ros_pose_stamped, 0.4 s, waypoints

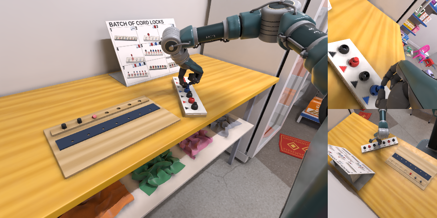R 539 -331 47, 0 0 -100, -35 -94 0, 2, tips 17 34 106, 19 56 108, 6 45 62, -10 43 56, -22 42 51. Base. Camera 138 249 367, 57 -62 -53, -71 -70 4
pose: {position: {x: 0.5394, y: -0.3314, z: 0.0468}, orientation: {x: -0.984, y: 0.176, z: 0.000, w: 0.001}}
gripper: {position: 0.0016}
thumb: {thumb_x: 0.0174, thumb_y: 0.0342, thumb_z: 0.1061}
index: {index_x: 0.0185, index_y: 0.0564, index_z: 0.1076}
middle: {middle_x: 0.0064, middle_y: 0.0452, middle_z: 0.0624}
ring: {ring_x: -0.0098, ring_y: 0.0427, ring_z: 0.0561}
little: {little_x: -0.0219, little_y: 0.0420, little_z: 0.0510}
base: {forward: 0.0000, left: 0.0000, turn_left: 0.000}

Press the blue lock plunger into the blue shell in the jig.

pose: {position: {x: 0.5392, y: -0.3332, z: 0.0354}, orientation: {x: -0.984, y: 0.176, z: 0.000, w: 0.001}}
gripper: {position: 0.0000}
thumb: {thumb_x: 0.0186, thumb_y: 0.0392, thumb_z: 0.1034}
index: {index_x: 0.0193, index_y: 0.0503, index_z: 0.1041}
middle: {middle_x: 0.0064, middle_y: 0.0444, middle_z: 0.0629}
ring: {ring_x: -0.0099, ring_y: 0.0429, ring_z: 0.0560}
little: {little_x: -0.0215, little_y: 0.0420, little_z: 0.0509}
base: {forward: 0.0001, left: 0.0000, turn_left: 0.000}
